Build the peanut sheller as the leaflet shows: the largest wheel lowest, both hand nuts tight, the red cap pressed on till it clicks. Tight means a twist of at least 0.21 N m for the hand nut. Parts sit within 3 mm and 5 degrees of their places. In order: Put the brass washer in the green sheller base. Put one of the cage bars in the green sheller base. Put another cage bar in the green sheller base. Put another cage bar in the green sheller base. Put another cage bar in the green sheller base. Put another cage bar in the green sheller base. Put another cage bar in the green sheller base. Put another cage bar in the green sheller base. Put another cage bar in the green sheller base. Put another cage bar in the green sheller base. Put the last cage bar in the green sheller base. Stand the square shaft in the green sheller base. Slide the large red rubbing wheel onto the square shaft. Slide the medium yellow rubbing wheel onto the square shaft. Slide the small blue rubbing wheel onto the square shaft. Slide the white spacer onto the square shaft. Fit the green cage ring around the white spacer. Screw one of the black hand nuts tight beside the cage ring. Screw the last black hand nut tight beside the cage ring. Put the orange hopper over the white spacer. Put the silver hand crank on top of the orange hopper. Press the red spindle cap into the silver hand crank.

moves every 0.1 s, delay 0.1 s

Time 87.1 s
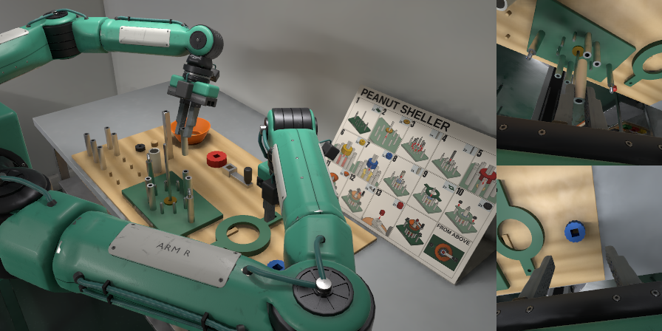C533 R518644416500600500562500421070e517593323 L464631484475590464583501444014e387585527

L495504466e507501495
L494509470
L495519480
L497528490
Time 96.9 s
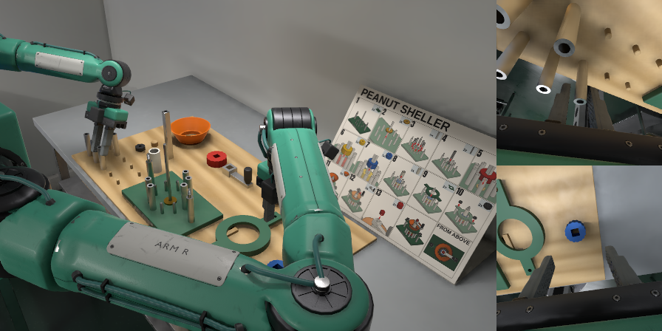C533 R518643416500600500562500421070e517593323 L401663517476590464583500444024e322600544

L500499500500500500496
hold
L499499500500500500496
hold
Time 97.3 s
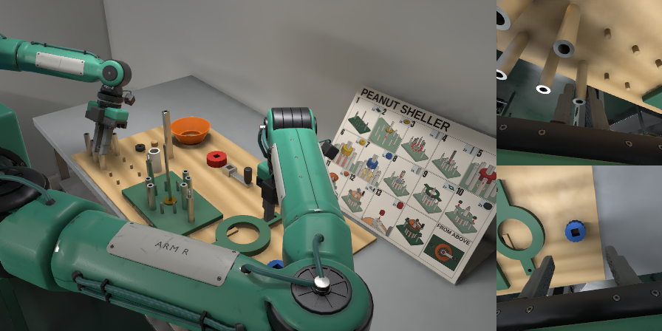C533 R518643416500600500562500421070e517593323 L401663517475590464583500444017e322600544

L499499499500500500496
hold
hold
hold
L499492500
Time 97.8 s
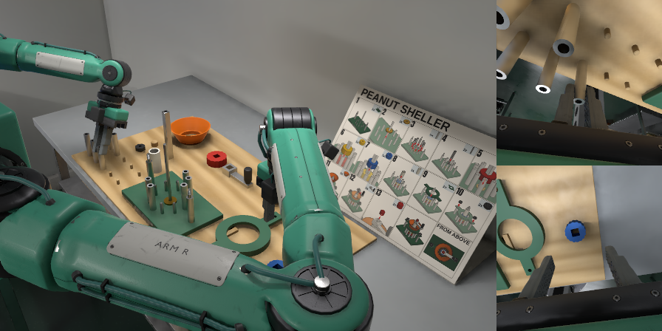C533 R518643416500600500562500421070e517593323 L401663517475590463583500444014e322600544

L500483499
L501473498
L501466498e503484501
L500461499
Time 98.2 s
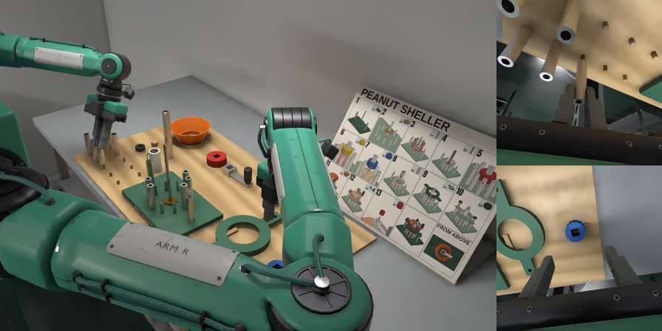C533 R518643416500600500562500421070e517593323 L401656516476590464583500444014e322598544

L498461498
L499462498
L502465497
L510473491
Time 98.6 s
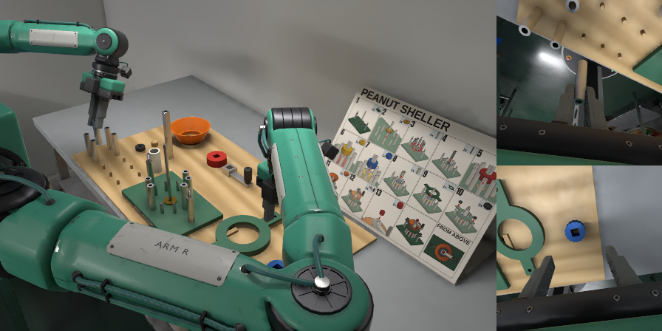C533 R518643416500600500562500421070e517593323 L401640516476590464583500444014e322591544

L517484485
L523491479e528493501
L526496476
L527498475
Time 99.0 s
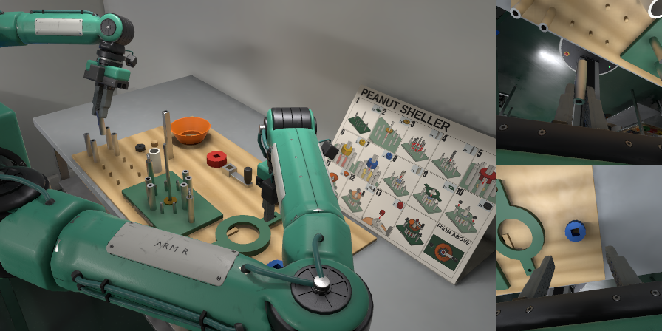C533 R518643416500600500562500421070e517593323 L408632510475590464583500444014e330587545

L528498475
L529498475
L529499475
L529500475e535497494
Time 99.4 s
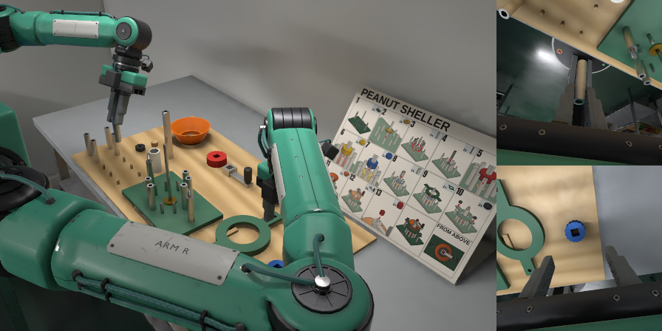C533 R518644416500600500562500421070e517593323 L421631500475590464583501444014e345587544

Re501504502 L528500475
L528499476
L527499476e534499490
L524502479
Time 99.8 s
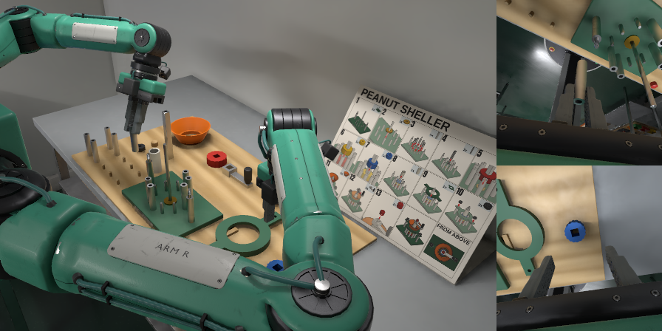C533 R518644416500600500562500421070e517594323 L434632489475590464583501444014e360586540

L519510483
L511521489
L505528495
L501527498
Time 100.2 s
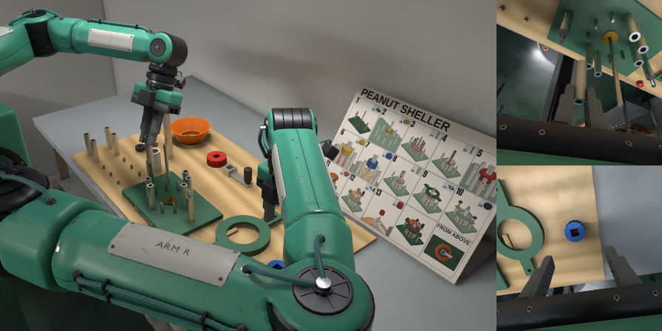C533 R518644416500600500562500421070e517593323 L443636481475590464583501444014e370588537

L501521498
L500513499
L498507499
L498504500
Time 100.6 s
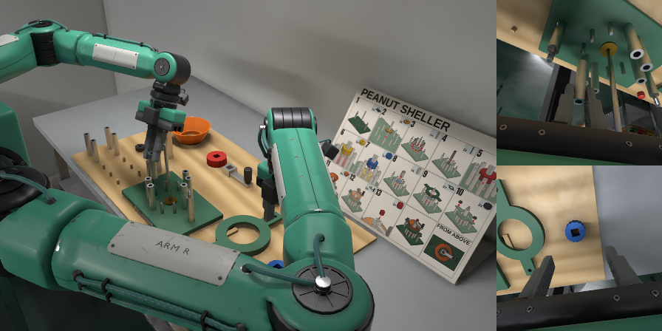C533 R518643416500600500562500421070e517593323 L444646481475590463583500444014e371593537

L498503500
L499504500e503499499
L499504500
L499504500
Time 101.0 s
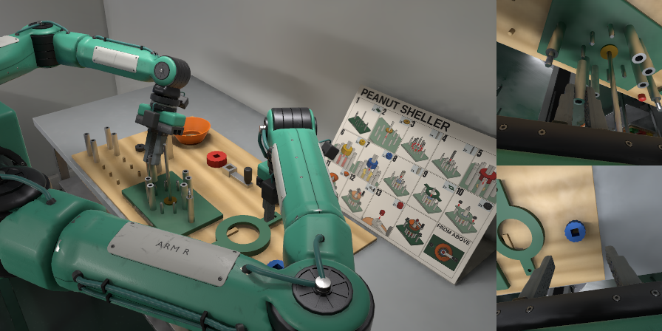C533 R518644416500600500562500421070e517593323 L444648481475590463583500444014e371594537

L498504500
hold
hold
hold
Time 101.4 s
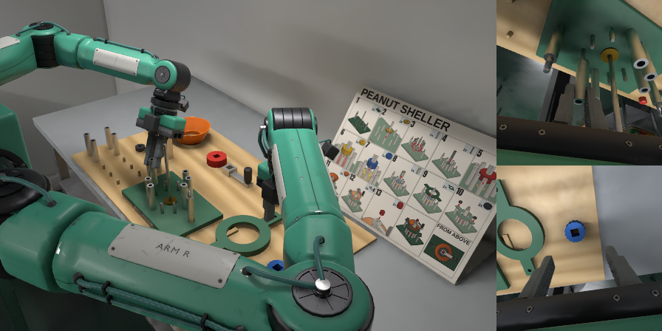C533 R518643416500600500562500421070e517593323 L444650481475590463583500444014e371594537

hold
L499500500
L499501500
L499501500
L499501500
L499502500
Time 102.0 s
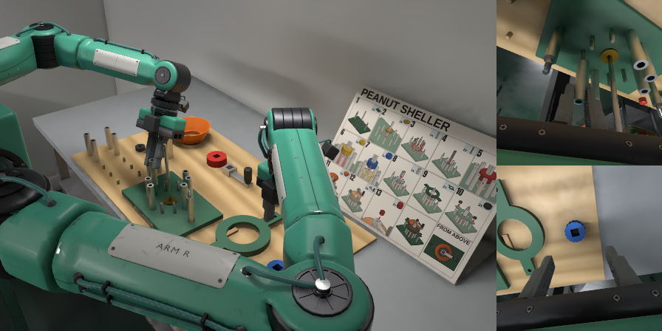C533 R518644416500600500562500421070e517593323 L444650481475590464583500444014e371595537

L498502499
L498502499
hold
L498501500
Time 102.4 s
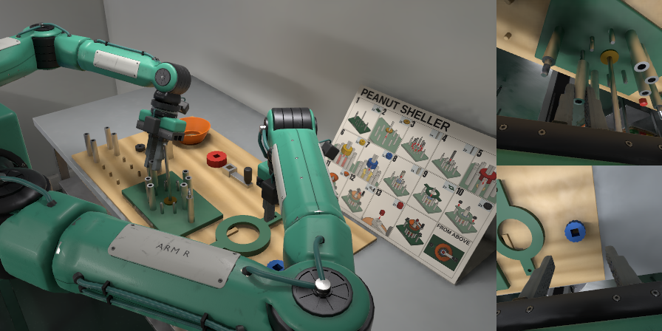C533 R518644416500600500562500421070e517593323 L444651481475590464583500444014e371595537

L498502500
L499503500
L499503500
L499504500
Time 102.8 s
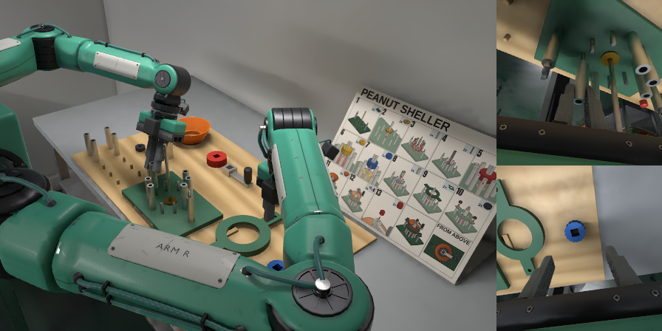C533 R518644416500600500562500421070e517593323 L444652481475590464583500444014e371596537

L499505500
L499505500
L499505500
L498504500
